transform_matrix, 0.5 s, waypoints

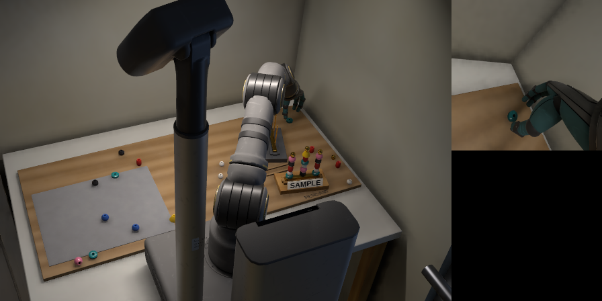R 532 -391 51, 0 0 -100, 45 -89 0, 41, tips 13 13 104, 20 67 105, 5 66 105. Base. Camera -686 390 1160, 67 -31 -67, -38 -92 5
matrix: 0.893 0.450 -0.004 0.532 0.450 -0.893 -0.001 -0.391 -0.004 -0.001 -1.000 0.051; gripper: 0.041; thumb: 0.013 0.013 0.104; index: 0.020 0.067 0.105; middle: 0.005 0.066 0.105
base: 0.000 0.000 0.000

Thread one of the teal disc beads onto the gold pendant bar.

matrix: 0.893 0.451 -0.003 0.532 0.451 -0.893 -0.003 -0.391 -0.004 0.001 -1.000 0.038; gripper: 0.034; thumb: 0.013 0.019 0.104; index: 0.020 0.061 0.105; middle: 0.005 0.060 0.105
